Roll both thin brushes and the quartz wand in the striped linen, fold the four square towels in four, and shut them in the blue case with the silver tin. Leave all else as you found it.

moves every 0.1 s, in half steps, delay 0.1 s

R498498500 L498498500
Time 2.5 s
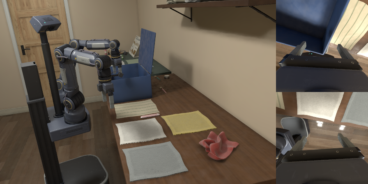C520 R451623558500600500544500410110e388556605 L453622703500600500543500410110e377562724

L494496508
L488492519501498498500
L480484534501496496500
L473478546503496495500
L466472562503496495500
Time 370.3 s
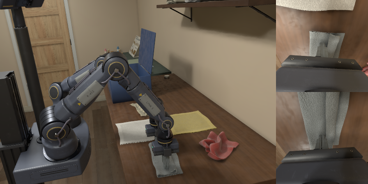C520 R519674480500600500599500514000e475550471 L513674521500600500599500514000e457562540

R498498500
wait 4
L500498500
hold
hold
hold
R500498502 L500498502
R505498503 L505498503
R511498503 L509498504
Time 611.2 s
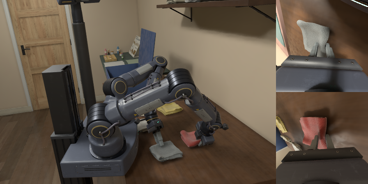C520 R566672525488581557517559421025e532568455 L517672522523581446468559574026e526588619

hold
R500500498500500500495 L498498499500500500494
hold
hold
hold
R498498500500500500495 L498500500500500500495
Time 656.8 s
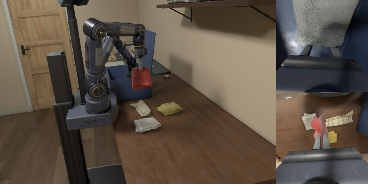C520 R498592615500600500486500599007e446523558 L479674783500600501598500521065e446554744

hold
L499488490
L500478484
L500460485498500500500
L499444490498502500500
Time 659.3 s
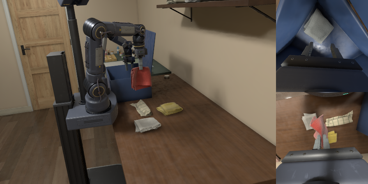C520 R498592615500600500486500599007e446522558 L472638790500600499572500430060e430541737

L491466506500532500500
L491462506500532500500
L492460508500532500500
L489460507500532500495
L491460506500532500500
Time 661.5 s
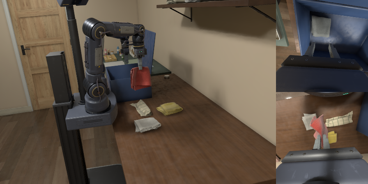C520 R498592615500600500486500599007e445522558 L467619795500600500522500402048e424537734

L497496497 B496500503
B496500504
B495500504
B495500504
R497498497 B495501504
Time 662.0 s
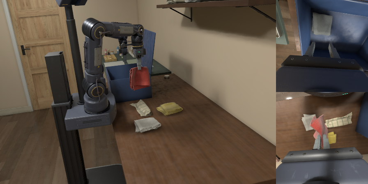C520 R496592616500600500484500599007e444522558 L463619796500600500523500403048e421537733

B495501505
B494500505
B494500505
B495500505
B495500505
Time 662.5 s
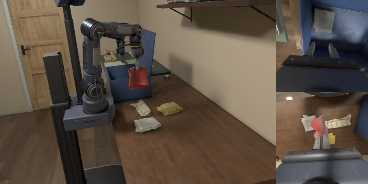C520 R493592617500600500483500599007e442522558 L457619796500600500524500403048e416537733

B494500505
B494500504
B495500504
B496500504
B496500504
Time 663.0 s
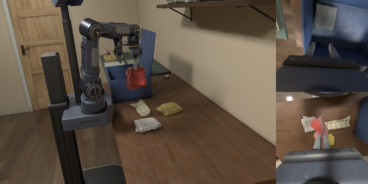C520 R490592618500600500481500598007e441522558 L451619797500600500526500403048e412537733

B496500504
B496500503
B496500503
B497500502
B498500502
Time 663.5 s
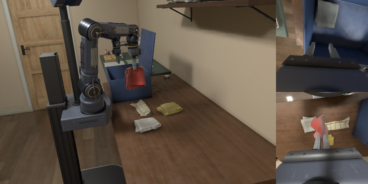C520 R489592619500600500480500598007e440522559 L447619797500600500527500404048e408537733

B498500502
hold
hold
B500504500
B500514500
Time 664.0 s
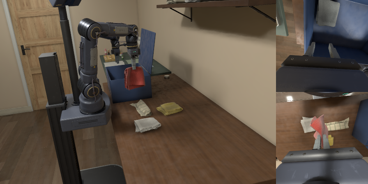C520 R488592619500600500479500598007e439522559 L446619797500600500528500404048e407537733

B500528500
B500542500
B500553500
B500559500
B500559500
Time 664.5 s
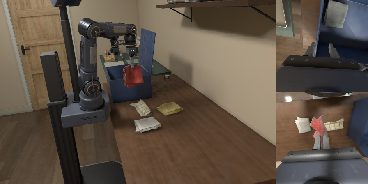C520 R485592635500600500479500598007e436522575 L442619813500600500528500404048e403537749

B500554500
B500546500
L500494494500500500500 B500536499
L499498496 B500521500
hold
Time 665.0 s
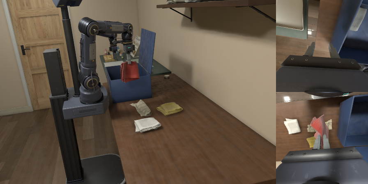C520 R479592662500600500479500598007e430522600 L437619840500600500528500404048e398537775

hold
hold
hold
hold
hold
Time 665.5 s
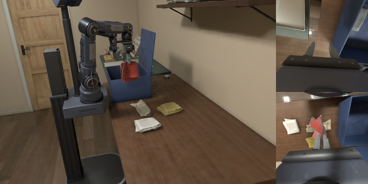C520 R479592663500600500479500598007e430522603 L437619841500600500528500404048e398537777

hold
hold
hold
hold
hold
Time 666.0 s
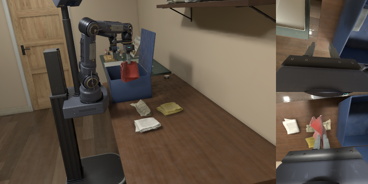C520 R479592663500600500479500598007e430522603 L437619841500600500528500404048e398537777

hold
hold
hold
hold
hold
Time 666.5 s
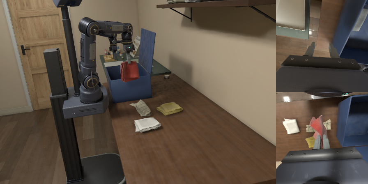C520 R479592663500600500479500598007e430522603 L437619841500600500528500404048e398537777

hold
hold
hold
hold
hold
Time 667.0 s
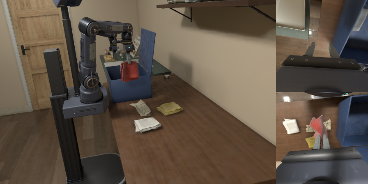C520 R479592663500600500479500598007e430522603 L437619841500600500528500404048e398537777

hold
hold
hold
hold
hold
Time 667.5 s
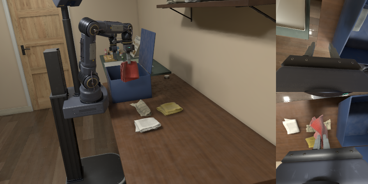C520 R479592663500600500479500598007e430522603 L437619841500600500528500404048e398537777

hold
R493496506
R487490514
R481484523
R477482533
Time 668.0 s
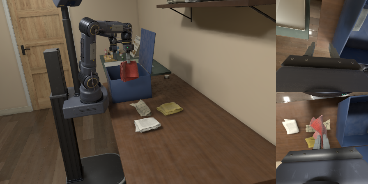C520 R478591665500600500480500598007e430522603 L437619841500600500528500404048e398537777

R474478544
R470478553
R467480558
R470486559
R473492563
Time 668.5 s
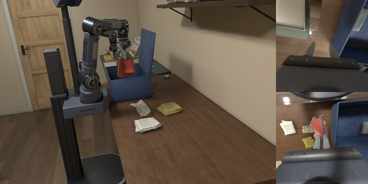C520 R471586677500600500479500598007e435522608 L437619841500600500528500404048e398537777

R475496564
R475498564502498500500
R475500562
R475500564
R475500564
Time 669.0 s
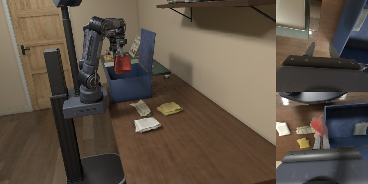C520 R465585695500600500479500598007e441523620 L437619841500600500528500404048e398537777

R476500566
R476502562
R477514557
R477530549
R483550529
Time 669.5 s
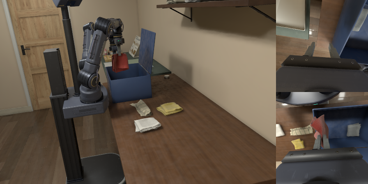C520 R459587712500600500479500598007e446525635 L437619841500600500528500404048e398537777

R488564511
R496568499
R499568494
R498568492
R496568491
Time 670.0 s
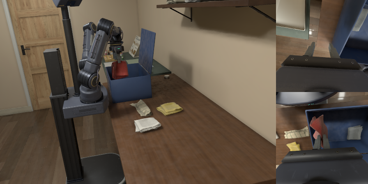C520 R457603716500600500479500598007e449527640 L437619841500600500528500404048e398537777

R495566487
R498566484
R500564477
R501560471
R500550469
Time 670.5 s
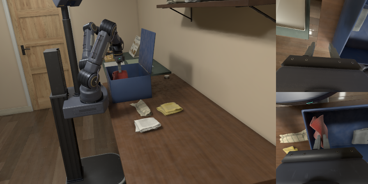C520 R457621713500600500479500598007e452529642 L437619841500600500528500404048e398537777

R501542471e500500502
R502530477e499500502
R500520484e502502501
R499510490
hold
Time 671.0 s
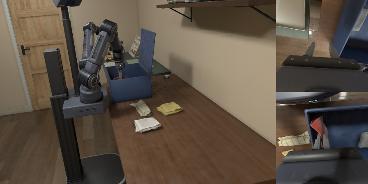C520 R458632707500600500479500598007e453529641 L436619841500600500528500404048e398537777

hold
hold
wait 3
R500502500498500499500
R499504502
R497506505495500497500
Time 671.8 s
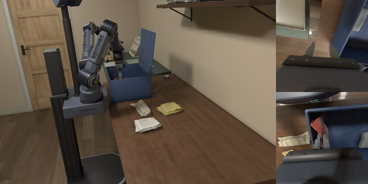C520 R458632707500600500479500598007e453530642 L437619841500600500528500404048e398537777

R497510505491500498500
R496512507489498497500
R496514509489498497500
R496516509489500497500
R496516509487500497500
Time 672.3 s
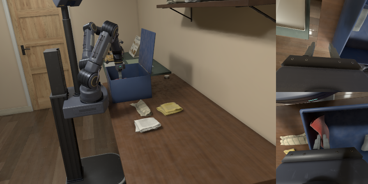C520 R457635709502600492479508597007e454532649 L437619841500600500528500404048e398537777

R496514509487500497500
R496516509487500497500
R497518511486500495500
R495518514486500495500
R494518516487500497500
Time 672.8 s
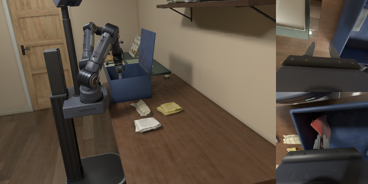C520 R457640712505598480480520596007e453537660 L437619841500600500528500404048e398537777

R494520518489500497500
R494522518489500497500
R492522518487500497500
R494522518487500497500
R495522520487500497500
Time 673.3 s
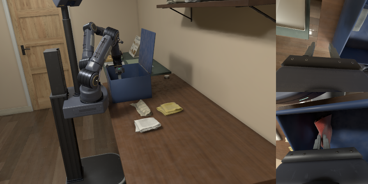C520 R455646718507595469480531593007e452544672 L437619841500600500528500404048e398537777

R495522520487500497500
R492522518487500497500
R492524518488498495500
R493524520488500495500
R493524520487500497500
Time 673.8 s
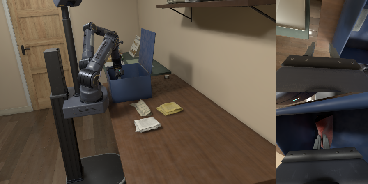C520 R454652723509591459481542589007e450553683 L437619841500600500528500404048e398537777

R495524520489500499500
R494524518489500497500
R493524520489500497500
R493524520489500497500
R495526520489500497500
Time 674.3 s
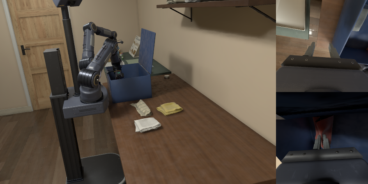C520 R453658729511585449482552584007e446565693 L437619841500600500528500404048e398537777

R495526520491500498500
R494526518493500498500
R494522516495500497500
R495518514
R496514509
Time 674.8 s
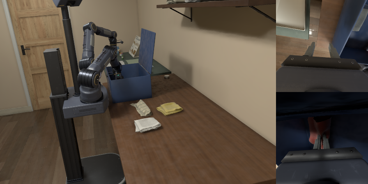C520 R452665735513581443484559579007e442578701 L437619841500600500528500404048e398537777

R497510505
hold
hold
hold
R500500498500500500505
R500504498498500500517
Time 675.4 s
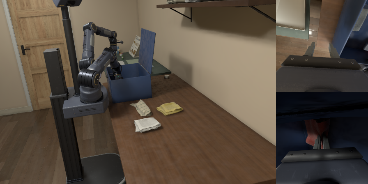C520 R451668737513581443484559579007e441581702 L437619841500600500528500404048e398537777

hold
R499504496500500500529
hold
hold
hold
